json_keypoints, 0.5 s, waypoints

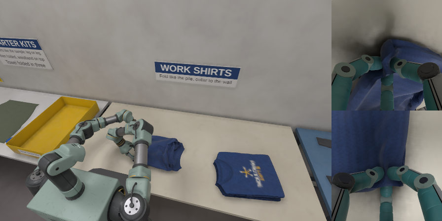R 439 4 30, 0 -47 -88, -87 44 -23, 6, tips 0 -12 146, 9 4 146, -11 5 146. L 622 4 29, 0 -47 -88, 87 -43 23, 6, tips 0 10 146, 11 -7 146, -9 -4 146. Base. Camera -144 -417 1045, 72 22 -66, 26 -97 -4
{"right": {"points": [439.4, 60.7, 136.4, 450.7, -1.4, 33.5, 427.8, 10.3, 27.3], "thumb": [0.0, -12.2, 146.2], "index": [8.8, 3.6, 146.3], "middle": [-10.7, 5.2, 145.5]}, "left": {"points": [621.5, 60.9, 135.1, 633.0, -1.3, 32.3, 610.5, 10.0, 26.3], "thumb": [0.0, 10.1, 145.7], "index": [10.8, -6.7, 145.6], "middle": [-8.9, -4.5, 145.6]}, "base": [0.0, 0.0, 0.000]}

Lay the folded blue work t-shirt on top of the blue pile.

{"right": {"points": [438.6, 42.0, 201.3, 446.5, -8.1, 92.1, 429.2, 1.1, 88.4], "thumb": [0.0, -3.2, 142.2], "index": [-3.2, -1.5, 140.3], "middle": [-0.7, 0.2, 140.5]}, "left": {"points": [620.7, 42.2, 201.0, 631.3, -8.3, 92.2, 614.0, 0.8, 88.1], "thumb": [0.0, -0.1, 140.4], "index": [-3.0, 1.6, 137.8], "middle": [4.4, 2.3, 137.8]}, "base": [0.0, -0.1, 0.000]}
